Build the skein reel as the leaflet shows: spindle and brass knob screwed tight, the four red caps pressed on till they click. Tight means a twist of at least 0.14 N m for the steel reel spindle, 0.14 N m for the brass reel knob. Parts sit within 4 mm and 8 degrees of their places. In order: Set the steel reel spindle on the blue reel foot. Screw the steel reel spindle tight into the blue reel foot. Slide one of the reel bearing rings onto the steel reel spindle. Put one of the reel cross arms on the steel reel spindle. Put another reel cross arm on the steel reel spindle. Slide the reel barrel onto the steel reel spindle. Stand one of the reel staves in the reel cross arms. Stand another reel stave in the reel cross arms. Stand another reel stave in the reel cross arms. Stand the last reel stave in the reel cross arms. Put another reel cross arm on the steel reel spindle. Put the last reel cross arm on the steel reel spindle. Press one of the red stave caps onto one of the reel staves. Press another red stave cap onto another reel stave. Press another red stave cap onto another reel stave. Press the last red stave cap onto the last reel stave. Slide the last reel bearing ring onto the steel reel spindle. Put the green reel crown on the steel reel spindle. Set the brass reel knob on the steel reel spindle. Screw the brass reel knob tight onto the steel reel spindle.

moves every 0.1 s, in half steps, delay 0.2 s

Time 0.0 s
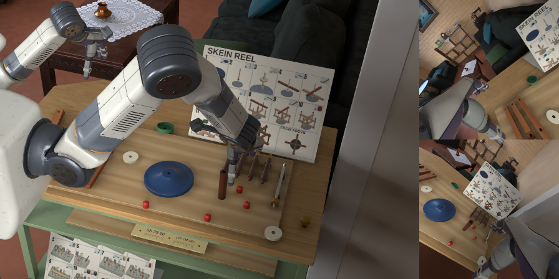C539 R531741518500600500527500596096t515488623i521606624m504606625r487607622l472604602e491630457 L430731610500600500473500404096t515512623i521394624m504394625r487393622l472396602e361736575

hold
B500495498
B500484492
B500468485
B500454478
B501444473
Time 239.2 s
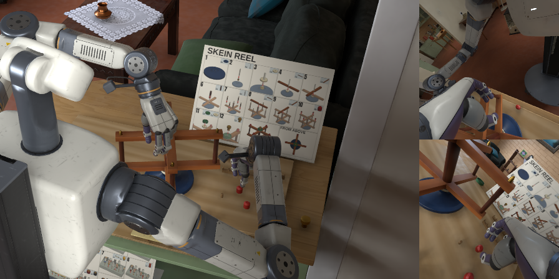C539 R539788557500600500476500597031t515524625i524570625m506570625r490540566l479539560e550763456 L475751540493599508435489575032t515477624i523430626m506430625r490460566l478461560e388691581

L471558466500460496500
L476560474500460496500
L484558484500460496500
L488558491497460495500e509490495
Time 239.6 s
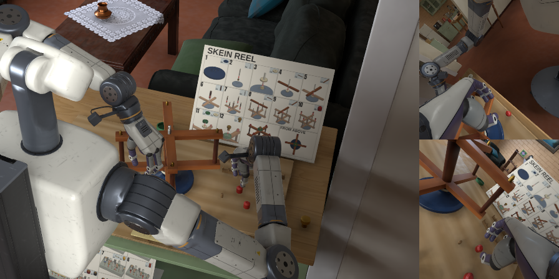C539 R539788557500600500476500597031t515524625i524570625m506570625r490540566l479539560e550763456 L469763533493600507416491554032t515477624i523430626m506430625r490460566l478461560e384687580

L495558498497460495500
L499556507496460493500
L507554517496460493500
L509552525496460493500
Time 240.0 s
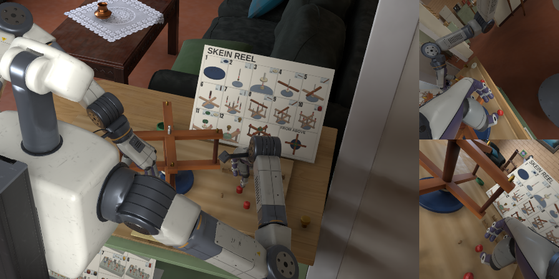C539 R539788556500600500476500597031t515524625i524570625m506570625r490540566l479539560e550763456 L468774532496600503405495530032t515477624i523430626m506430625r490460566l478461560e386689581

L512546525499464494500
L511538524500470496500
L511532519499480498500e502538503
L509528516499490498500
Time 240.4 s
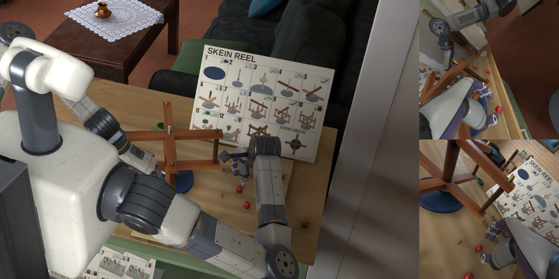C539 R539788557500600500476500597031t515524625i524570625m506570625r490540566l479539560e550763456 L470784536499600501400499506032t515477624i523430626m506430625r490460566l478461560e383705583

L507518508
L502508503
hold
hold
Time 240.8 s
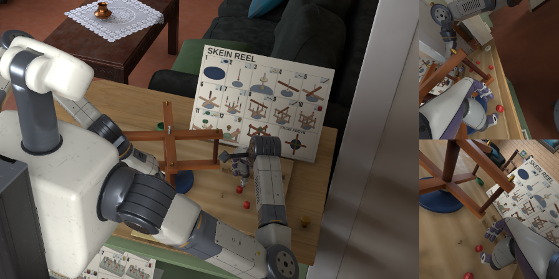C539 R539788557500600500476500597031t515524625i524570625m506570625r490540566l479539560e550763456 L472787538500600500400500502032t515477624i523430626m506430625r490460566l478461560e384708584

R502514499 L500514500
R503526501500498500500 L500530500
R503538501 L500540500
R503538501 L502538499
R500536500 L502536499
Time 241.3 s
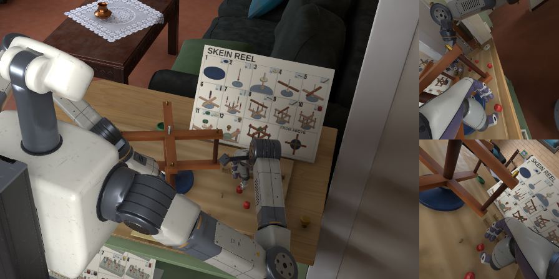C539 R540792557500600500475500597031t515524625i524570625m506570625r490540566l479539560e549764455 L472792538500600500400500502032t515477624i523430626m506430625r490460566l478461560e384713584

R499528498 L499532498
L499520498
R500506500
hold
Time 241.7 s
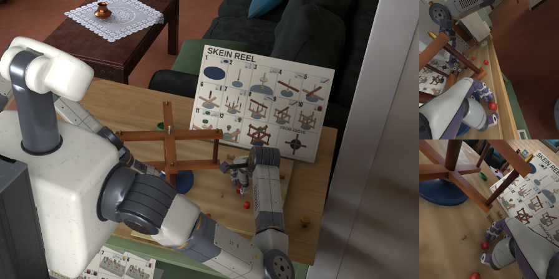C539 R540798556500600500475500597031t515524625i524570625m506570625r490540566l479539560e548765454 L472798538500600500400500502032t515477624i523430626m506430625r490460566l478461560e384718583

Rt500505500i500495500m500495500 Lt500496501i500506500m500505500
hold
Rt500505500i500495500m500495500 Lt500495500i500507500m500506500
Rt500505500i500495500m500495500 Lt500494500i500507500m500506500
Rt500504500i500495500m500495500 Lt500494500i500507500m500506500
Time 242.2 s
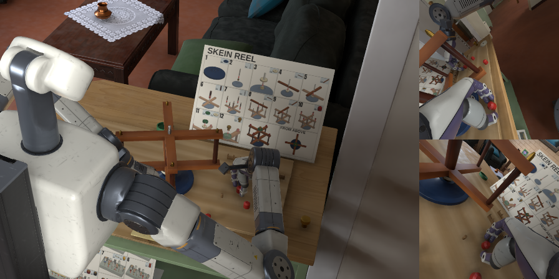C539 R540798557500600500475500597023t515528625i524566625m506566625r490540566l479539560e548766454 L472798538500600500400500502024t515474625i523435626m506435626r490460566l478461560e384718583

Rt500504500i500495500m500495500 Lt500495500i500507500m500506500
Rt500505500i500495500m500495500 Lt500499499i500507499m500506499
Rt499500500i500495500m500495500 Lt500495499i500503499m500502499l501500499
Rt500504499i500498499m500498499 Lt501489497i499503498m500502498r500499498l501500498
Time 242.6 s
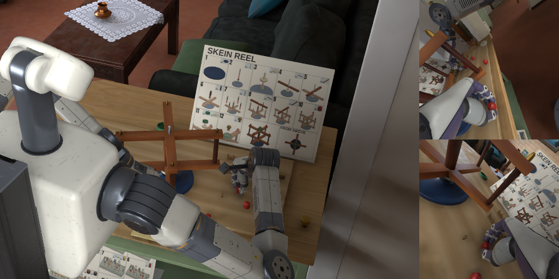C539 R540798557500600500475500597014t515532625i524561626m506561626r490540566l479539560e548765454 L472798538500600500400500502013t515469625i524442626m506441626r490460566l478461560e384718583

Rt501509497i499497499m500497498r500500498l500501498 Lt502484495i499503498m500503497r500500497l501500497
Rt501515495i499497498m500497497r500500497l501500497 Li499505498m500505498r500500497
Rt501513496i499496498m500496497l501500497 Lt501488497i499507498m500507498r500500497l501500497
Ri499493498m500493498r500500497l501500497 Lm499508497r500500497
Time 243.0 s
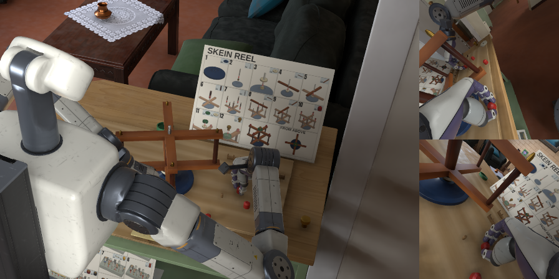C539 R540798557500600500475500597012t515533625i524560626m506560626r490540565l479539559e548765454 L472798538500600500400500502011t515467624i524442626m506440625r490460563l479461558e384718583

Rm500493498r500500497 Lr500500497l501500498
Rr500500497l500500498 Lr500500497l500500498
Rr500500497l500500498
R500492500 L498490501m500506498r500499498l500500498
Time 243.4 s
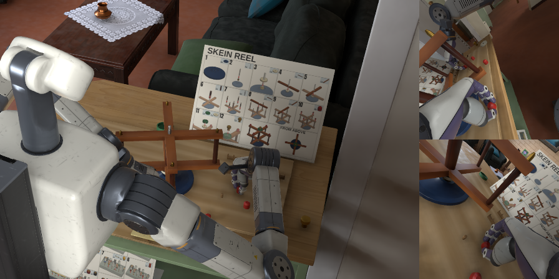C539 R540798557500600500475500597011t515534624i524559626m506560626r491540561l480539555e548765454 L472798538500600500400500502010t515467625i524443626m506441625r490460560l479461555e384718583

R501476502r500501497l500501498 L498474504
R503450510 L492448507502500499500e490450503
R506424522 L486420508503502498500t502487496m500506497r500499499l500499499e479424500
R504404532503500501500r499501499l500501499 L477400513503502498500e466406496
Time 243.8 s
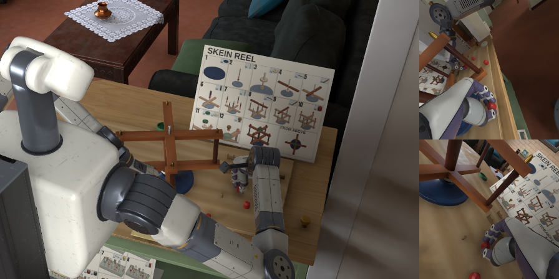C539 R540795557500600500475500597011t515534624i524559626m507560626r491540558l479540553e549764455 L471795539500600500400500502011t515467625i524443626m506441626r490460558l479461553e383714584

R500394537 L471392519503504498500
R492392534504500500500 L465392524503502498500r499499499l500499499
R485390534504500500500t502512497r500501499l500501499 L462394531502502499500
R473392529505498502500 L461400541
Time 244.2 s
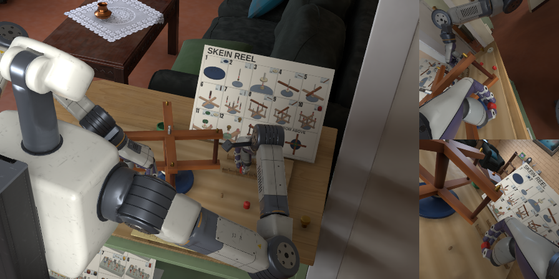C539 R540776563500600501475499597011t515534624i524559626m507560626r490541557l479541552e552759466 L467776542502600503400502503010t515467625i524443626m506441626r490459557l479460552e374695582

R457394525 L461402552t501488496r500499499l500499500e415418459
R441406517500500500500 L459410562498500501500
R427426509496502500500 L462424570497498502500
R430454503495502498500 L467450567495496503500
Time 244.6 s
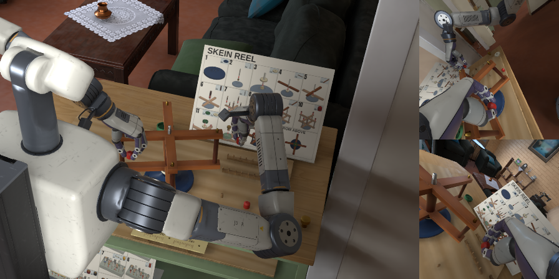C539 R534755568499600504474496596011t516533625i524559626m507559626r490542556l478542551e552752479 L459756550502600504400502504010t515467624i524443626m506441626r490458556l478458551e357680575

R447486500493502499500 L479482556494496506500
R469506499 L490502535
L498506517
hold
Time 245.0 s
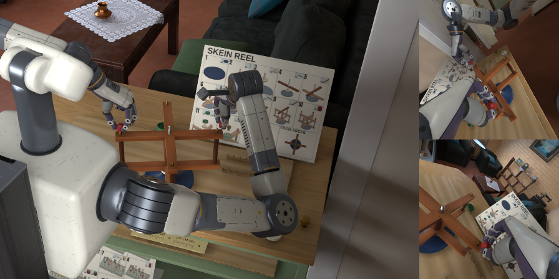C539 R522747569500600501476499597011t516534625i524559626m507559626r490542556l478542551e550750486 L453747562500600500400500502010t515467624i524443626m506441625r490457556l478458551e349681573

hold
hold
Rt501514495i498492497m499492496r500501500 L501504497499500498500t502486496i498508497m500508497
R500502500t502521493i498489496m499489495 L502508496498500497500t503479493i497511496m500511495
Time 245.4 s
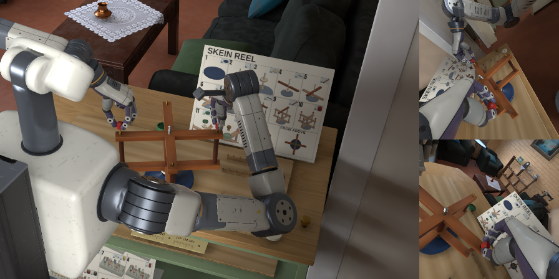C539 R521748569500600500476500597011t516534625i524559626m507559626r490542556l478542551e550750486 L453748563499600500400499502010t515467624i524443626m506441625r490457556l478458551e349682573

R497504502t502521492 L502510495497500495500t503478492i497512495
R494506506503500501500t502521492 L502508495497500495500
R494510506i497489496 L500512496
R498514504 L499514498
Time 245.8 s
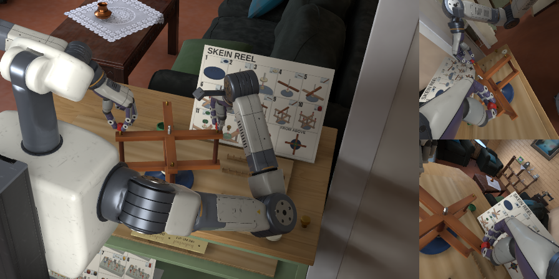C539 R521748569500600500476500597009t516534624i525559625m506559625r490543556l478542551e550751486 L453749563502600499400502502010t516467624i524443626m507441625r490457556l478458551e348683573

R501516502 L500516500
R500514500 L500514500
R500512500 L499514498
R500510500 L499512498
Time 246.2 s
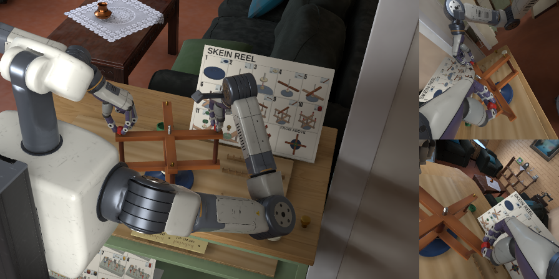C539 R520751570499600501476498597009t516534624i524559626m506559625r490543556l478542551e550752485 L453752562503600498400503502010t516467624i524444625m507441625r490457556l478458551e348685574

R500508500 L499510498
R500510500 L500510500500500500500
R501510502
hold
